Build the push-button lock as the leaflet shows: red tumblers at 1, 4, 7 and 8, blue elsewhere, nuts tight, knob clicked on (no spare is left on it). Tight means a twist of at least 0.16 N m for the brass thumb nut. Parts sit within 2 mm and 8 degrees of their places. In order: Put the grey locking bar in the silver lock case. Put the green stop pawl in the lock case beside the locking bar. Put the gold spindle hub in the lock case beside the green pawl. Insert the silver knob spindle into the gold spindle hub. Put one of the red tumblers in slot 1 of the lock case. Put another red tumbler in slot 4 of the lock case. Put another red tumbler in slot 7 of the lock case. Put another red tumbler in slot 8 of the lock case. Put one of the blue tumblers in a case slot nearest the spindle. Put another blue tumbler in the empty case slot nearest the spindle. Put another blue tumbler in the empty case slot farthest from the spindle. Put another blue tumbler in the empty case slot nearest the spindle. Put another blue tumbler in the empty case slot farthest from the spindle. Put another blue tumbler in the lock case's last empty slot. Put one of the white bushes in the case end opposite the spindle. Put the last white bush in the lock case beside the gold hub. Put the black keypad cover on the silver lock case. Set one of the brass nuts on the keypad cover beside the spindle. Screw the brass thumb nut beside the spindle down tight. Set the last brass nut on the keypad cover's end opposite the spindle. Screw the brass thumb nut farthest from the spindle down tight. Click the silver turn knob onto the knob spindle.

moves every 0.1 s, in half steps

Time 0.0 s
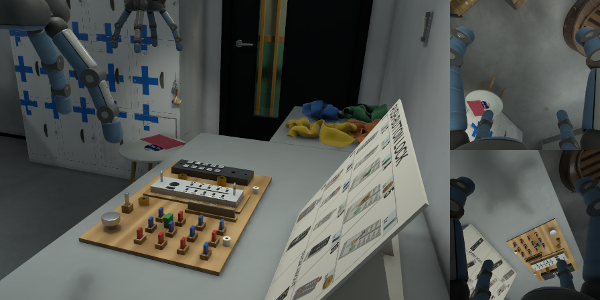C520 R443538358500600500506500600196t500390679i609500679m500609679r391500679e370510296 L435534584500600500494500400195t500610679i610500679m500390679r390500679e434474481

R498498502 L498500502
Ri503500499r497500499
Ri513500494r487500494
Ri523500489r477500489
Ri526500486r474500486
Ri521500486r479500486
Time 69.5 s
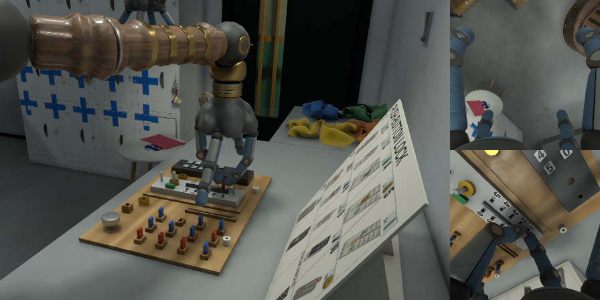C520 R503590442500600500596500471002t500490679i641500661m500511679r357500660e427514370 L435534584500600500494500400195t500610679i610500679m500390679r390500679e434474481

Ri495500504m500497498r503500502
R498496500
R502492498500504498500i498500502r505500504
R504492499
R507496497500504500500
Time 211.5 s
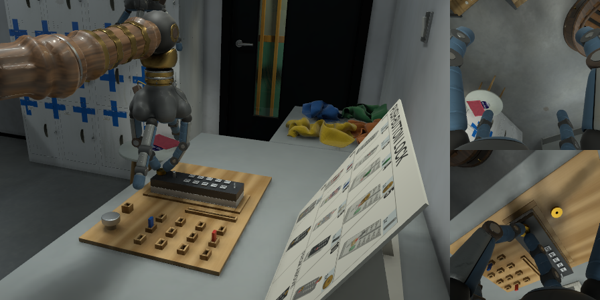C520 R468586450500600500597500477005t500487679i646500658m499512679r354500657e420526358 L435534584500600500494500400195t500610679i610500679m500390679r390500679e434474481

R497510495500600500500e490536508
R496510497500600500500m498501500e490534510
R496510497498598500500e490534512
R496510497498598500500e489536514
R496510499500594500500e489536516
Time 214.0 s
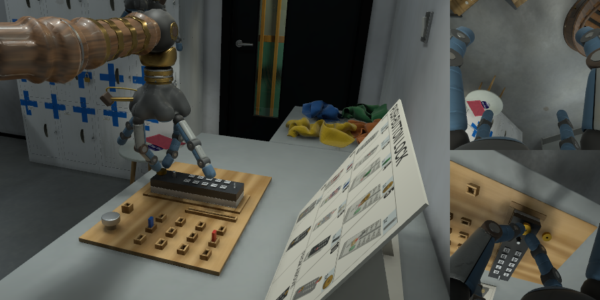C520 R468586450500600500557500582007t500487679i646500658m500513679r354500657e422517356 L435534584500600500494500400195t500610679i610500679m500390679r390500679e434474481

R498498500500404500500e506478501
R498498500500404500500
R496498499500406500500
R498498500500406500500e504482501
R498498498500404500500
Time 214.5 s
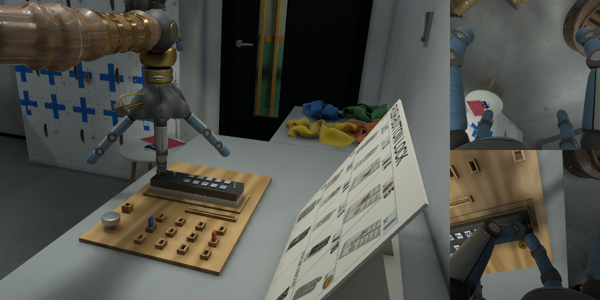C520 R468586450500600500469500595007t500487679i646500658m500513679r354500657e424511355 L435534584500600500494500400195t500610679i610500679m500390679r390500679e434474481

R498498498500404500500
R498500500500406500500e505484505
R498498500500406500500
R498498500500404500500
R498498500500404500500e503490505
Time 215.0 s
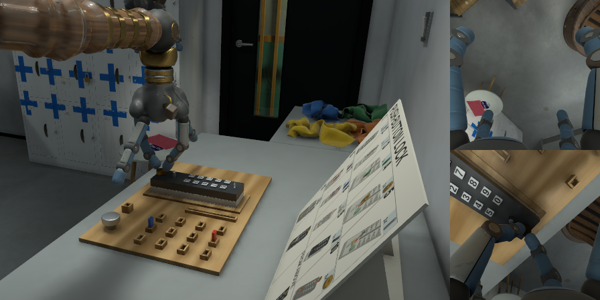C520 R468586450500600500406500533007t500487679i646500658m500513679r354500657e424507355 L435534584500600500494500400195t500610679i610500679m500390679r390500679e434474481

R498498500500406500500
R498498500502410500500e502486500
R496500499502422500500
R498498498500440498500
R498498498500470498500
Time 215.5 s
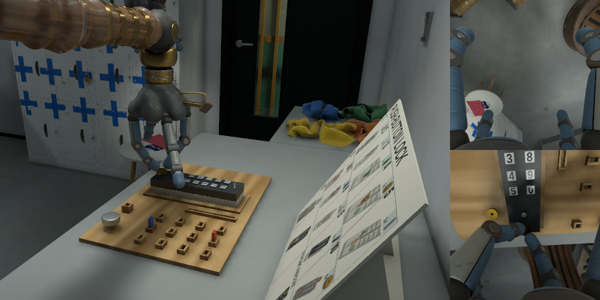C520 R468586450500600500410500457007t500487679i646500658m500513679r354500657e425504355 L435534584500600500494500400195t500610679i610500679m500390679r390500679e434474481

R498498500500492500500
hold
R498498500
R498500498
R498508500
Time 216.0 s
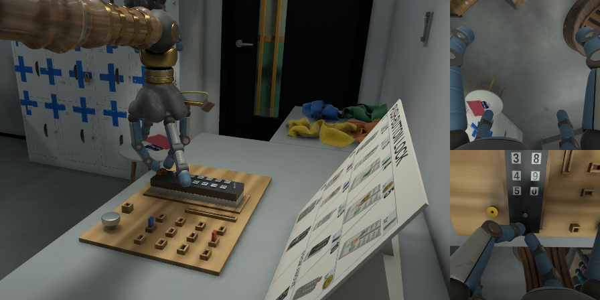C520 R468586450500600500411500454007t500487679i646500658m500513679r354500657e425504355 L435534584500600500494500400195t500610679i610500679m500390679r390500679e434474481

R496512499500510500500
R498512500500534500500e500508502
R500510500500560498500
R502510500500580498500
R500510500500590500500m498503502e499522506
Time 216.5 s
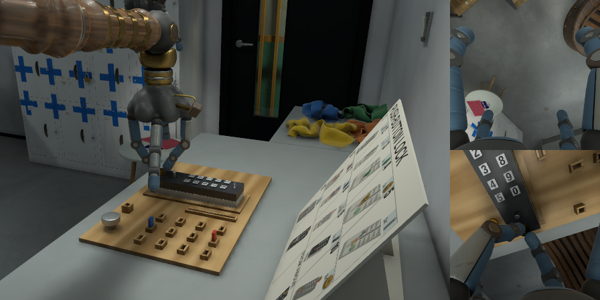C520 R467586450500600500400500502004t500487679i646500658m502511677r354500657e424506355 L435534584500600500494500400195t500610679i610500679m500390679r390500679e434474481

R500510500500584500500m497504502e498518502
R500510500500570498500m496504503e498516502
R500510500500542498500m496505503
Rm495505504
Rm495506504
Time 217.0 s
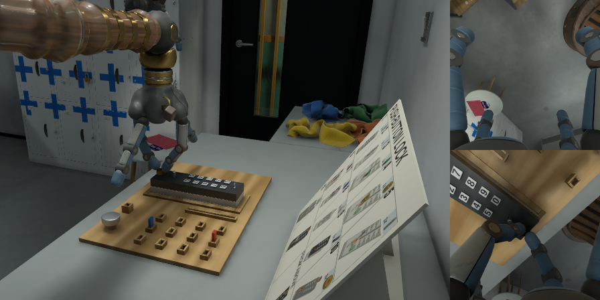C520 R467586450500600500409500542004t500487679i646500658m502510677r354500657e424508355 L435534584500600500494500400195t500610679i610500679m500390679r390500679e434474481

Rm494506504
R500510498500504500500m494507504
R500510498500520500500m493507505
R500510500498538500500m493508505
R500510500498548498500m493508505
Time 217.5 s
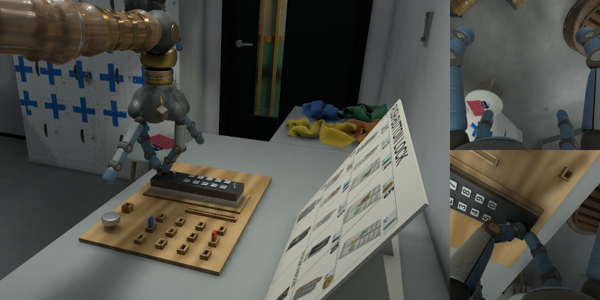C520 R467586450499600500419499559004t500487679i646500658m502510678r354500657e424509355 L435534584500600500494500400195t500610679i610500679m500390679r390500679e434474481

R500510500498546498500e501510506
R500502500500528500500m492509505
R500496500500510500500m492510505
R500496500
Rm493508503
